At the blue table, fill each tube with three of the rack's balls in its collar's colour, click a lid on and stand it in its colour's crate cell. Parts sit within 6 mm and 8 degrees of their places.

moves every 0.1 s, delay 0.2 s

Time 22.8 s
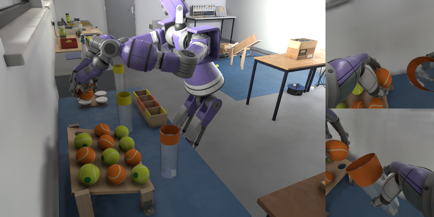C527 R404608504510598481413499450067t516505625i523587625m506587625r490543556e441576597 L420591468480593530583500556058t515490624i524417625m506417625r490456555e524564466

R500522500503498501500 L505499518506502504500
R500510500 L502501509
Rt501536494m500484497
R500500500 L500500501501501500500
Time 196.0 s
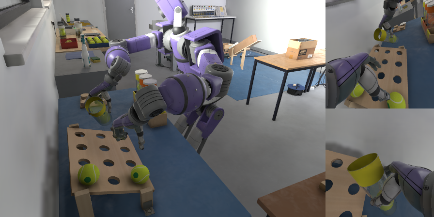C527 R429618470501599484400500495067t515506625i524588626m506588626r490543556e440568554 L475613400501600505581502442078t515500624i524407625m506407626r490460566e546566429

L510505492497504501500
hold
hold
hold
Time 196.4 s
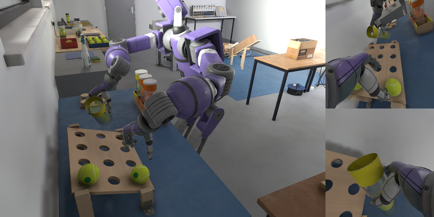C527 R429618470501599484400500495067t515506625i524588626m506588626r490543556e441568554 L479615395499600500577500436078t515500624i524407625m506407626r490460566e547565429

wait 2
L500504500
L500510500
L499520500
L499529500
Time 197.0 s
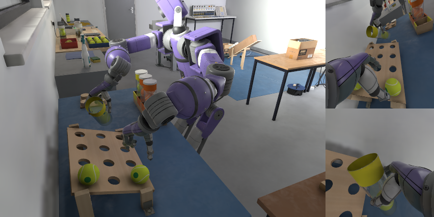C527 R429618470501599484400500495067t515506625i524588626m506588626r490543556e441568554 L479616396500600500577500436078t515500624i524407625m506407626r490460566e547566429

L500534500
L500534500
L500531500
L500526500
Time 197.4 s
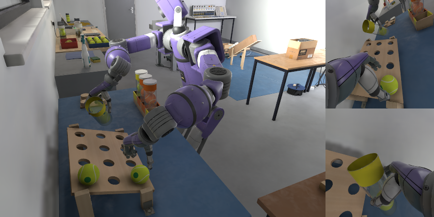C527 R429618470501599484400500495067t515506625i524588626m506588626r490543556e441568554 L479628396500600500577500436078t515500624i524407625m506407626r490460566e545571429

L500519500
L500513500
L501507500
hold
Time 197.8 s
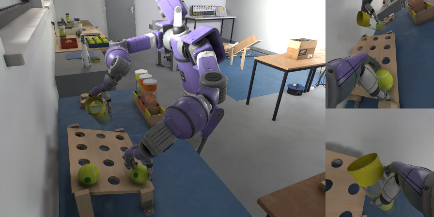C527 R429618470501599484400500495067t515506625i524588626m506588626r490543556e441568554 L479638396500600500577500436078t515500624i524407625m506407626r490460566e542574430

hold
Lt500496500i500503500m500502500
Lt500491500i500508500m500508500
Lt500495500i500501500m500504500
Lt500490500i500504500m500504499r500500499
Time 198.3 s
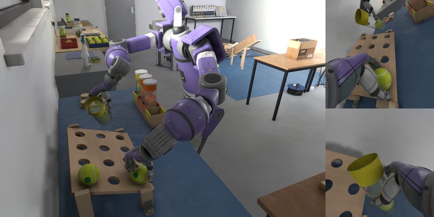C527 R429618470501599484400500495067t515506625i524588626m506588626r490543556e441568554 L479640396500600500577500436075t515498624i524409625m506408626r490460566e543575430

Lt500498500m500502500r501500500
Lt499500500i500504500m500505500r500500501
L499500500i500505500m500505500
Lt500499500i500501500m500501500
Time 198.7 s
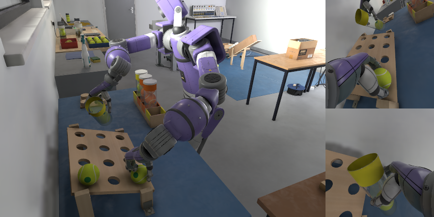C527 R429618470501599484400500495067t515506625i524588626m506588626r490543556e441568554 L479640396500600500577500436063t515492624i524414625m506414625r490460566e543575430

Lt501484499i499505500m500505499r500500498
Lt502471496i499510499m500510498r500500497
L500499500t502465494i499516499m500515497r500500497
L500493500t501468494i499516498r500500497
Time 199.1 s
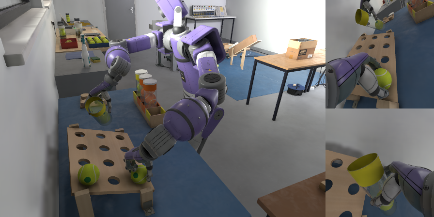C527 R429618470501599484400500495067t515506625i524588626m506588626r490543556e441568554 L479640396500600500577500436060t516491624i524416625m506416625r490460566e542575430

L500485500t501471494i499517498m500517496r500500497
L499471501t501477496i499513499m500514498r500500497
L497460503501499499500t501483498i499509500m500510499r500500497e506483497
L489458510503495499500t501488499i499507500m500507499r500499497e505483497
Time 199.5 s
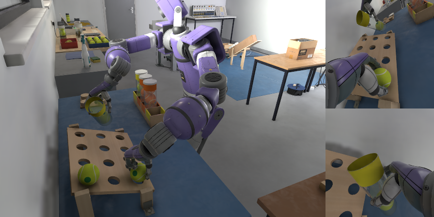C527 R429618470501599484400500495067t515506625i524588626m506588626r490543556e441568554 L479635396500600500577500436055t515487624i524417625m506417625r490460562e544572430

L479461518506491498500t501491499i499505499m500506499r500499497
L470467525509487497500t500493499i499504499m500505499
L464471530511485497500r500499498
L463474531511484497500t500489499i500505500m500506499
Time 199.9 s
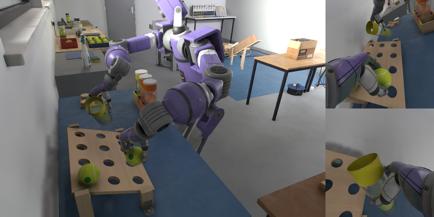C527 R429618470501599484400500495067t515506625i524588626m506588626r490543556e440568554 L473618401502600506583502444058t516489624i524417625m506417625r490459558e545567429

Rt501534495 L463474531510484497500t501485499i500506500m500507499r500499499
L463474532510484497500t501484499i500507500r500499499
L462474533511484497500i499507500e484493500
L463475531511484497500m500508499
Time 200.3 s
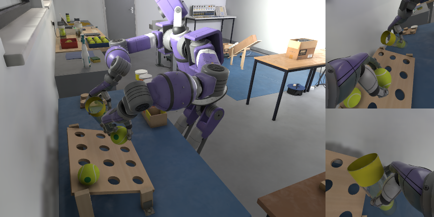C527 R429618470501599484400500495067t515506625i524588626m506588626r490543556e440568554 L457607415504598521594504465058t515490624i524417625m506417625r490458556e540565429

L464475532511484497500
L464476532511484497500
L466478532510484497500
L473488529508487498500
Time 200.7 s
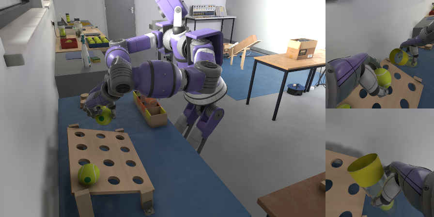C527 R429618470501599484400500495067t514506625i524588626m506589626r490543556e440568554 L441596429502593537599503488058t515489624i524417625m506417625r490457556e532563430

L482499526506491499500
L489509524e497499500
L494514523e500501500
L497514518
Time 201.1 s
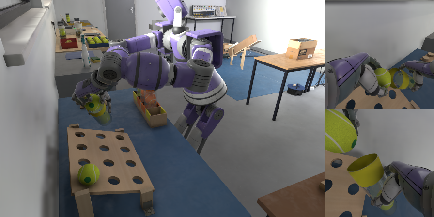C527 R429618470501599484400500495067t514506625i524588626m506589626r490543556e440568554 L431592442498588547600500505058t515489624i524417625m506417625r490457556e529562430

L499512513
L500507506
Rt503533495
hold
